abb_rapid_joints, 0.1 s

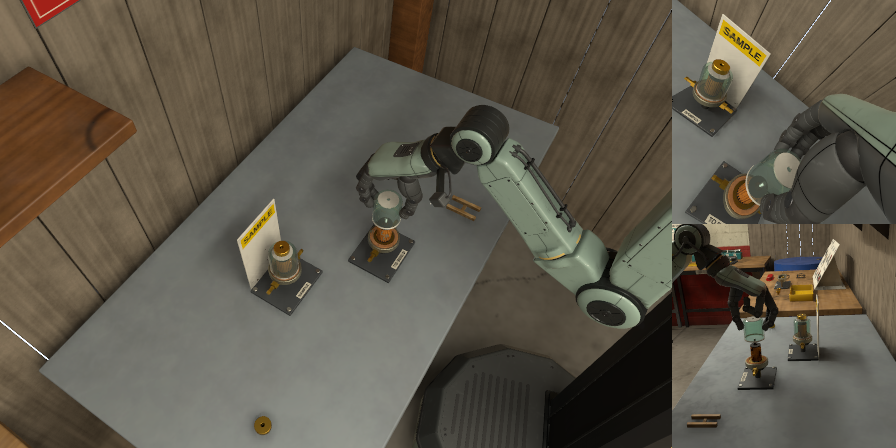R joints 18 -4 134 2 -93 -3, 483 -106 173, 0 0 -100, 97 -26 0, 49, tips 20 21 149, 31 89 150, 8 89 150, -13 51 68. Torso joints 766. Camera 414 503 974, 16 -55 -82, -96 -27 0
MoveAbsJ [18.4,-4.1,134.2,2.0,-93.0,-2.8], vmax, fine, tool0;
g_MoveTo 48.8;
Set_thumb [19.8,21.0,148.6];
Set_index [30.6,88.7,149.8];
Set_middle [8.0,89.1,150.0];
Set_ring [-13.4,51.3,67.6];
Set_torso [765.8];

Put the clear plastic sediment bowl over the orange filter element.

MoveAbsJ [18.2,-4.8,133.7,1.9,-91.8,-2.7], vmax, fine, tool0;
g_MoveTo 34.2;
Set_thumb [20.4,33.2,147.1];
Set_index [29.8,82.0,148.8];
Set_middle [8.0,82.4,148.5];
Set_ring [-13.4,50.5,68.1];
